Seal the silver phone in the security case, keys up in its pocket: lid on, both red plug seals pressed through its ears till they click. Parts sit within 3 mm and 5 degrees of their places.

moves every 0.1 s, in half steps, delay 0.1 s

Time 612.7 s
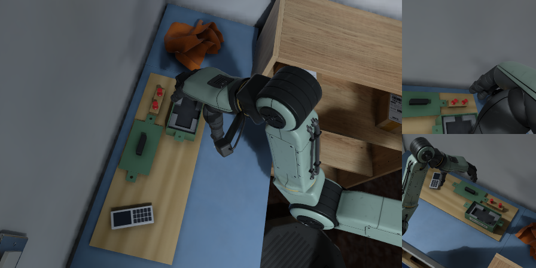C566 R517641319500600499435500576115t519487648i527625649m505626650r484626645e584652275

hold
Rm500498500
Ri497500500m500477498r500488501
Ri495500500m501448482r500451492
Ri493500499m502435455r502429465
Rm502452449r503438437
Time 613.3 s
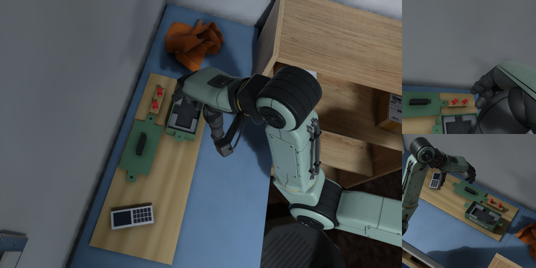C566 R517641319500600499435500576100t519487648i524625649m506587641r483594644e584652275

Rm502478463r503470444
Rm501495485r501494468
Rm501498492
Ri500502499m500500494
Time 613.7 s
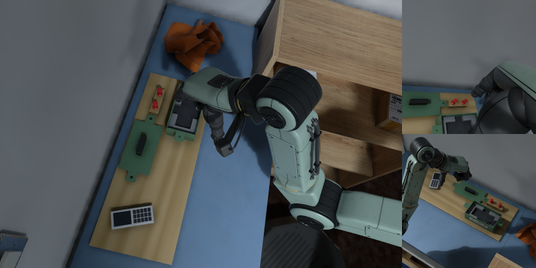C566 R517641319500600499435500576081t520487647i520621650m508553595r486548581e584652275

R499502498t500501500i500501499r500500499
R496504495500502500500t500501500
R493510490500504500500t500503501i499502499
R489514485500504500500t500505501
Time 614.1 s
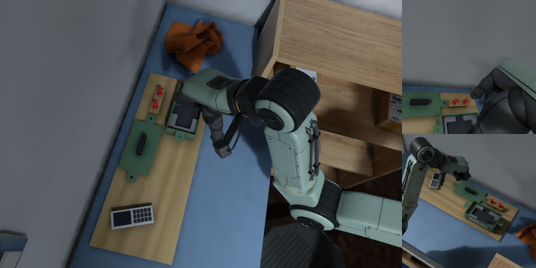C566 R516642318499600499436500577077t520488648i520617651m508553590r486548580e584652275

R483520480500506500500t500512503i500497501m500500498r500500498
R479526475500508500500t500503501i500504499m500499500r501500500
R474532472500510500500t500503500i500502499
R470536465500512500500m500500501r500500501
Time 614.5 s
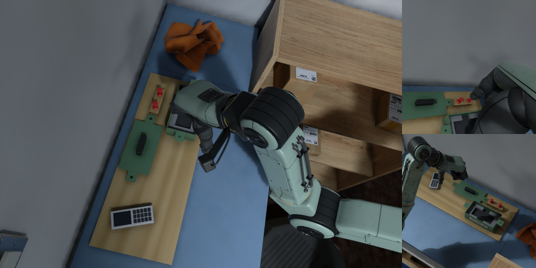C566 R512647313499600499440500580070t520495650i520616651m508552589r487548579e584654271

R467540462500514500500i500498499
R468544459500514500500t500502499i500497499
R466546458500514500500t500503500i500497500
R464546454501516502500t500504500i500495500
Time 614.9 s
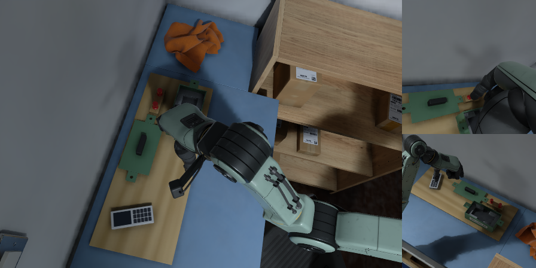C566 R505656305500600499448501586067t520497649i520614650m508553590r487548580e583656263

R463548453501516502500t500504500i500494500
R461550450500516500500t500504500i500496500
R462550448500518500500t500503500i500496500
R463548450501518502500t500504500i500495500
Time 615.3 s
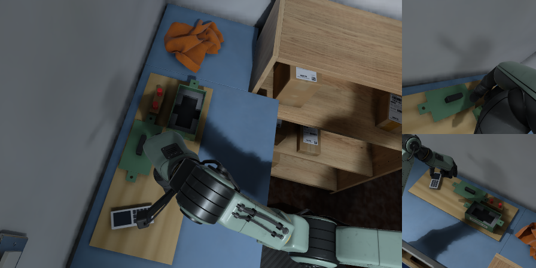C566 R497667294500600499460501592059t520502649i520608650m508553590r487548580e582657255

R464546454501516502500t500507500
R464544457500514500500t500504500i500495500
R466542460500514500500t500505500i500495500
R471540464500514500500i500495500
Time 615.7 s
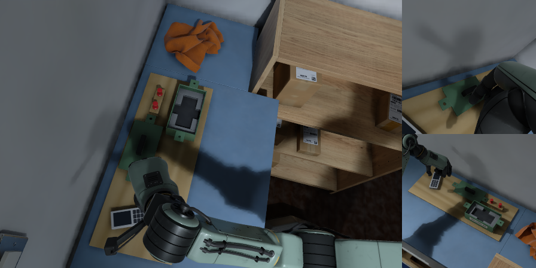C566 R489677284500600499472501596051t520508649i520602650m508553590r487548580e579655248

R475534466501512502500t500503500i500495500
R476530468500510503500t500503500
R481526474498508501500t500504500
R486520481500506500500
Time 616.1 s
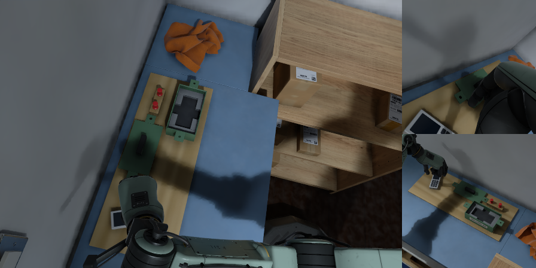C566 R483685276499600499480500598044t520511649i520597650m508553590r487548580e575652243

R489514485500504500500t500503500i500496500
R493510490t500506499i501492499m500500497r500500497
R496504495501502502500t500501500i500501500m501500500r500500501
R499502498m500500501r500500501
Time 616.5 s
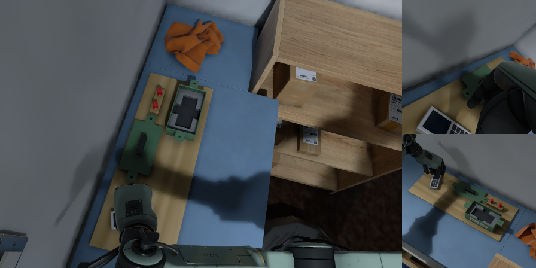C566 R481688274499600500483500599036t520516649i520591650m508553588r487548578e573649241

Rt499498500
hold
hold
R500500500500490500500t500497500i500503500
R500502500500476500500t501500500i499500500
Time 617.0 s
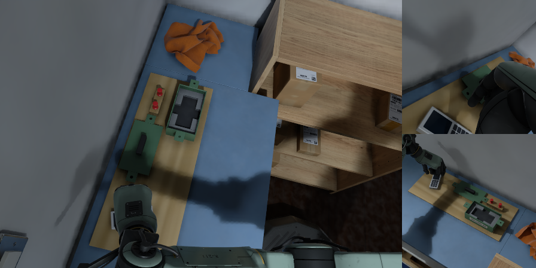C566 R481688273499600500484500599040t519515649i520597650m508553590r487548580e573649241

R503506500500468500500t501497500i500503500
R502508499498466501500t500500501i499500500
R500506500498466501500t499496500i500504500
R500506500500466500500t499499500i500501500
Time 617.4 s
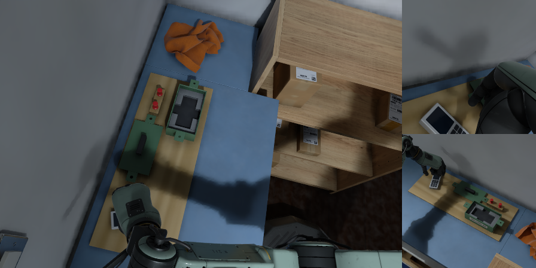C566 R481689273499600500463500593044t520513649i519599650m508553590r487548580e578655242

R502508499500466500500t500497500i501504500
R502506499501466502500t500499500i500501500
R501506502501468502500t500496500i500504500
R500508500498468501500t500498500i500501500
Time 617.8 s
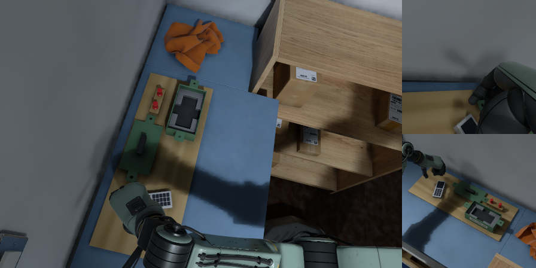C566 R481690273499600500440499580048t519510649i520602650m508553590r487548580e583661245

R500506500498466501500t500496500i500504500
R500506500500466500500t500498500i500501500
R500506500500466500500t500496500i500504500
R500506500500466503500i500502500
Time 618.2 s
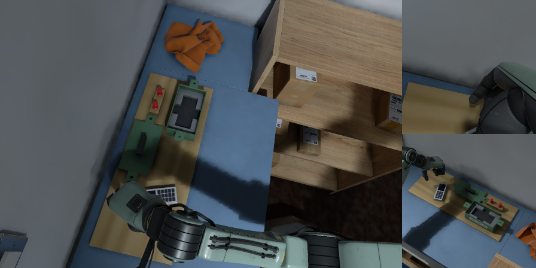C566 R481692274499600500422499562053t519507649i519605650m508553590r487548580e587664247

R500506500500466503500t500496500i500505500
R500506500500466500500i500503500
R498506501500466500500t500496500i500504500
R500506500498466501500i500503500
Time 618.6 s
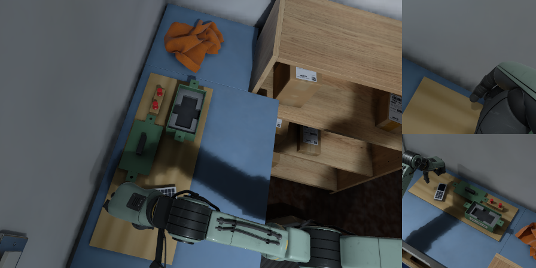C566 R480693274499600500408499539059t519503649i519609650m508553590r487548580e590666251

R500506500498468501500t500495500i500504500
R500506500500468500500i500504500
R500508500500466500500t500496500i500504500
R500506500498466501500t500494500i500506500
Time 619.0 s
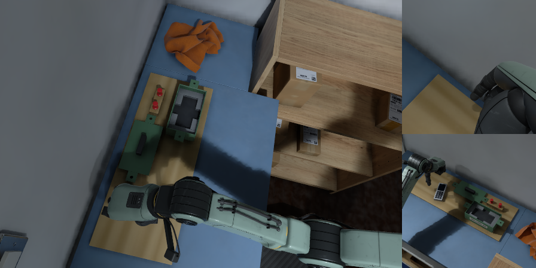C566 R480695273499600500401499515066t519498649i519614650m508553590r487548580e590666254

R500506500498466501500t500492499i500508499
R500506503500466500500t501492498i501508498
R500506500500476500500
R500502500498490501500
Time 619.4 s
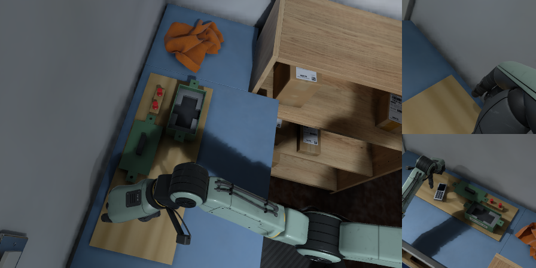C566 R480696273498600500401498488078t519490648i519623649m508553590r487548580e589664258

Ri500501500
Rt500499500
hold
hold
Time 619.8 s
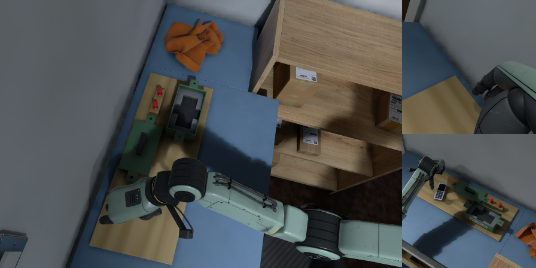C566 R479696273498600499401498484083t520487647i520626648m508553590r487548580e589664259

hold
R505498504
R510498507
R518496514
R524494522502502499500
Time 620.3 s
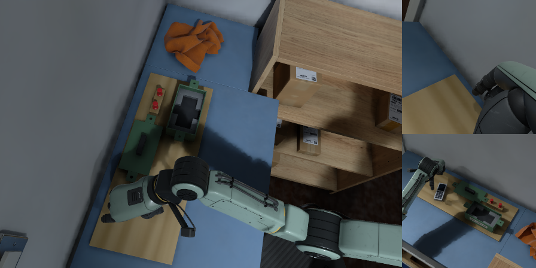C566 R481696275498600499401498484083t520487647i520625648m508553590r487548580e590664259

R530494528500504497500
R535498531
R535500531500502500500
R535504531500502500500
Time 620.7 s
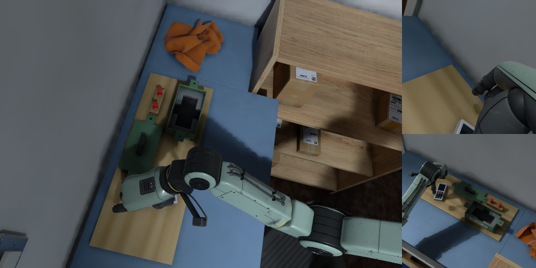C566 R488695281498600499401498486083t520487647i520625648m508553590r487548580e594667261

R532506526499502498500
R525506521499502498500
R519506516502502499500
R513504511
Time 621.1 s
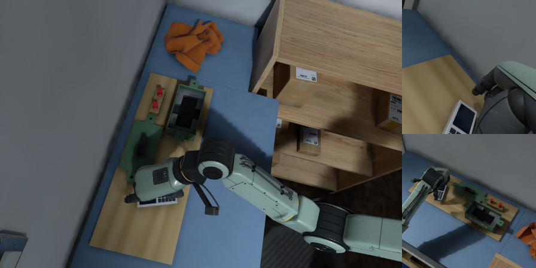C566 R494696286499600499401499487083t520487647i520625648m508553590r487548580e598670263

hold
R501500502
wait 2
R500504500
R500508500
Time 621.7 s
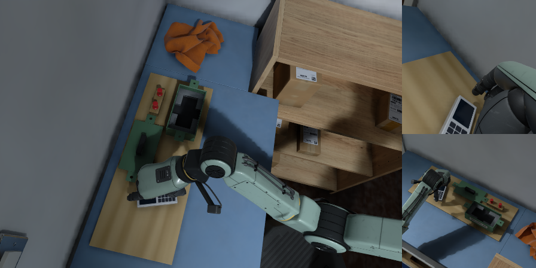C566 R495697287499600500401499488083t520487647i520625648m508553590r487548580e599670263

R500512500
R500516500
R500518500
R500516500
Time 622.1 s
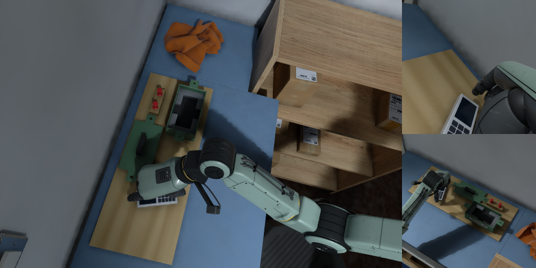C566 R495699287499600500401499487083t520487647i520625648m508553590r487548580e600671263

R502512499
R502508499
R500504500
hold
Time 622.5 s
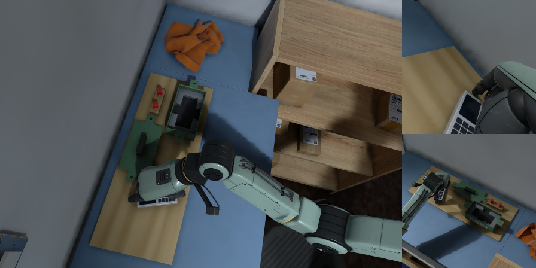C566 R495702287499600500401499488083t520487647i520625648m508553590r487548580e601671263

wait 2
Rt500509501i500497501
Rt500511502i500493502
Ri500490501
Rt499501501i499493501
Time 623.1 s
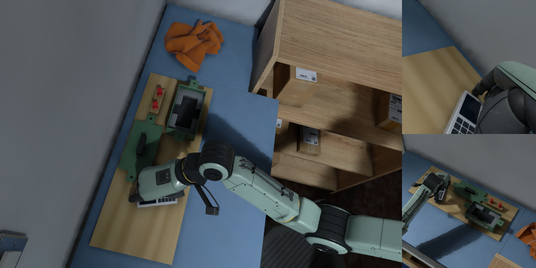C566 R495702287499600500401499488075t520493648i520622649m508553590r487548580e601671263

Rt500507501i500495501m500500499r500500499
Rt500515502i500490503m500499496r500500496
Rt501521502i501485504
Rt500518502i500483504m500500496r500500496
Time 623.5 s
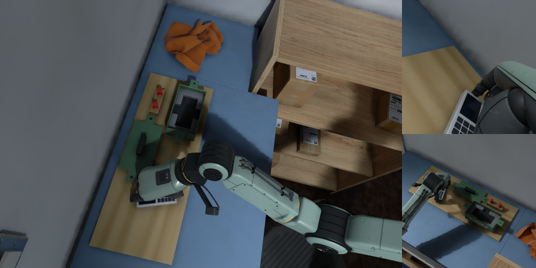C566 R495702287499600500401499488072t520495649i520620649m508552589r487548579e601671263

Ri500482503m500500496r500500497
Rm500500496r500500497
Rm500500496r500500497
Rm500500496r500501497
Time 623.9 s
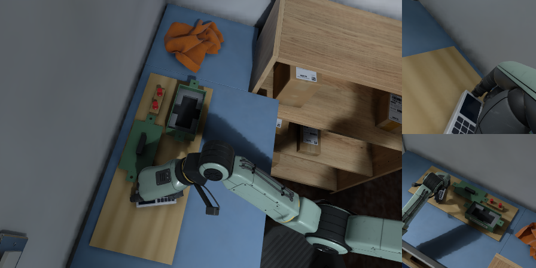C566 R495702287499600500401499487071t519496649i519620650m508552583r487548574e601671263

hold
Rm500500496r500501497
R500498500
R500496500m500501497r500501497
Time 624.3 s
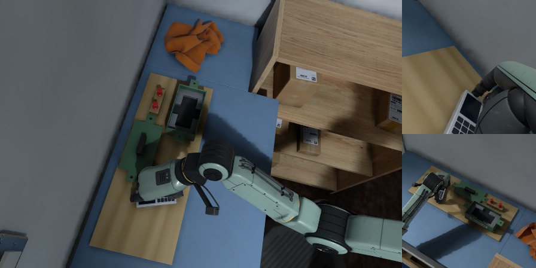C566 R495702287499600500401499488071t519496649i519620650m508552579r487549571e601671263

R500492500
R500488500
R500486500m500501499r500501499
R501484502499502498500
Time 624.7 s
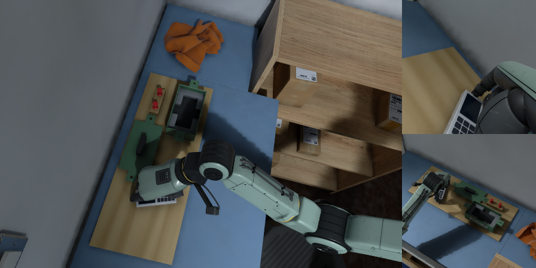C566 R495701287499600500401499488072t519495649i519619650m508553576r486550568e600671263

R501482502
R500480500500506500500
R499476498500514500500
R500474497500518500500
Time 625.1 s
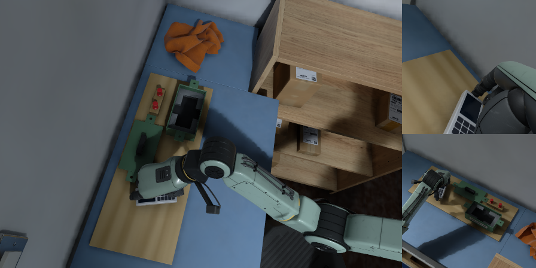C566 R495697287499600499401499490072t519495649i519619650m508554575r486551567e599670263

R500472497500520500500
R501468502500522500500
R502466506500522500500
R504468512500524500500
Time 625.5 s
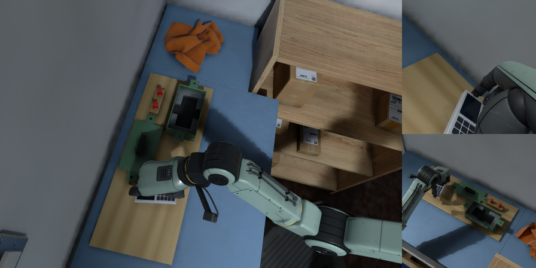C566 R495691287499600499400499506072t519495649i519619650m508554575r486551567e599670261

R505468516500526500500
R507472522500528500500
R510478530502528499500
R513486535502528499500
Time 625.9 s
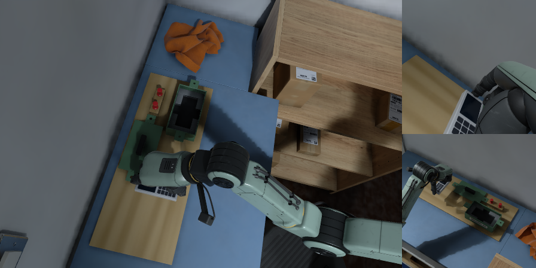C566 R497684291498600499403499525072t519495649i519619650m508554575r486551567e598670261

R514490539500530500500
R514494542500532500500
R512496543502532499500
R512498543502532499500
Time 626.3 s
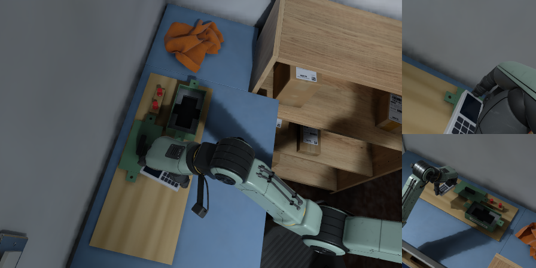C566 R500682299498600499412499547072t519495649i519619650m508554575r486551567e597669262

R513500545502534499500
R516500545500534500500
R516498545500534500500
R515498544502534499500
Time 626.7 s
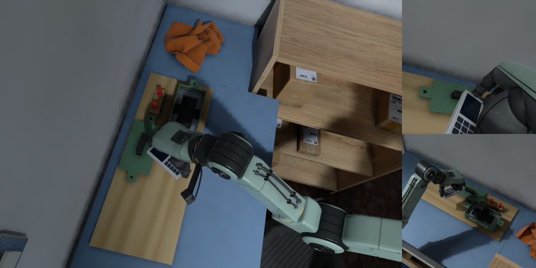C566 R503682309499600499426499568072t519495649i519619650m508554575r486551567e597668263

R515498544503534500500
R515498544503534500500
R516500545502534499500
R516500545500534500500
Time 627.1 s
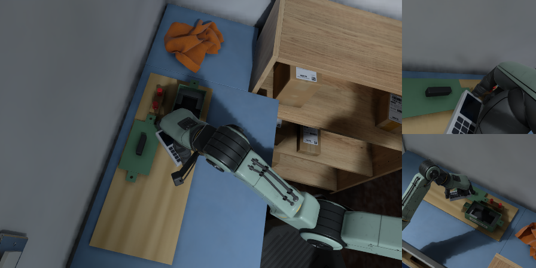C566 R506682319498600500446499584072t519495649i519619650m508554575r486551567e595667265

R513498545500532500500
R512498543502532499500
R512500541502532499500
R511498542500530500500
